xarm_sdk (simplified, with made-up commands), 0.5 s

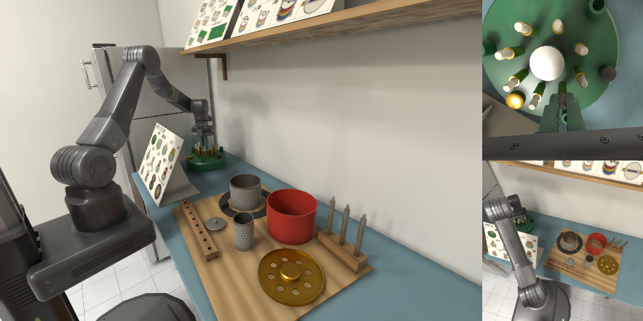R 636 247 125, 0 0 -100, 52 -85 0, 9. Base. Camera -14 -732 520, 63 67 -39, 72 -70 -4
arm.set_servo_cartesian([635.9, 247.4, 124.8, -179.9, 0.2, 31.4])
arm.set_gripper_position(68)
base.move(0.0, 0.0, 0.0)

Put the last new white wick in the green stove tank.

arm.set_servo_cartesian([635.7, 247.8, 121.8, -180.0, -0.4, 31.4])
arm.set_gripper_position(153)
